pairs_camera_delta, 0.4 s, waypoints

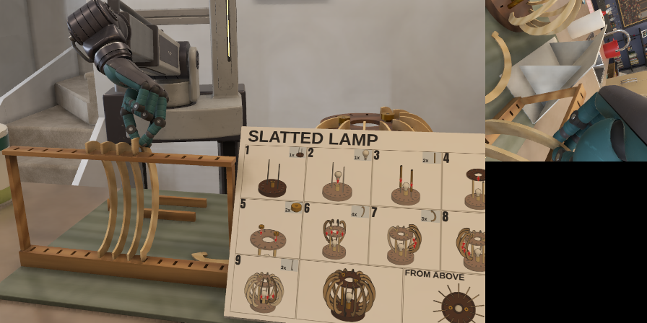R -170 -38 917, -9 98 -16, 97 5 -24, 0, tips 15 41 122, 24 56 121, 7 56 123, -8 29 68, -17 30 59. Base. Camera 1412, -3 -95 -30

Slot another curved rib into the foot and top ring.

position x=+0 y=-4 z=-2 rotation rx=+0.0 ry=+0.1 rz=+0.2 thumb thumb_x=+2 thumb_y=+11 thumb_z=-4 index index_x=+0 index_y=-3 index_z=-1 middle middle_x=-1 middle_y=-6 middle_z=-3 ring ring_x=+0 ring_y=+0 ring_z=-5 little little_x=+0 little_y=+1 little_z=-1 | base forward=+0 left=+0 turn_left=+0.0
